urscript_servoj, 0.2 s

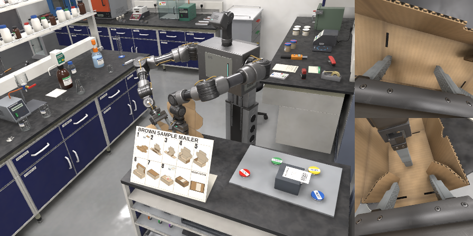R joints 79 44 -107 103 -30 12 56, 491 -133 920, -1 70 -71, 100 2 1, 71. L joints 92 -5 -117 86 -63 4 3, 481 -11 905, 0 0 -100, 2 -100 0, 99. Torso joints 804. Base. Camera 1415 1117 1995, -53 -65 -54, -73 68 -9
servoj([1.3751, 0.7639, -1.8684, 1.7916, -0.5298, 0.2119, 0.9702]) # right
rq_move(91) # right
servoj([1.6143, -0.0903, -2.0355, 1.5030, -1.1052, 0.0755, 0.0500]) # left
rq_move(26) # left
set_torso([0.804])
set_base([0.000, 0.000, 0.0000])

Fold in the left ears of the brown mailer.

servoj([1.3730, 0.7570, -1.8669, 1.7878, -0.5299, 0.2099, 0.9730]) # right
rq_move(89) # right
servoj([1.6020, -0.0920, -2.0437, 1.4904, -1.0988, 0.0731, 0.0434]) # left
rq_move(25) # left
